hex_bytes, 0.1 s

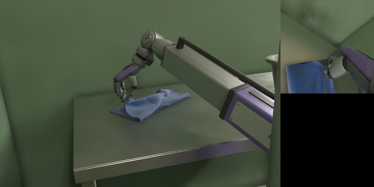R -75 329 952, 1 100 0, -100 1 0, 1, tips 17 42 120, 21 59 122, 4 57 121, -12 54 120, -28 56 107. Camera 388, -2 31 95, 100 6 0

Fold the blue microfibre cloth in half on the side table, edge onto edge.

7BC83D7F1800800800FFF800800800800800800800800800800800800800800800
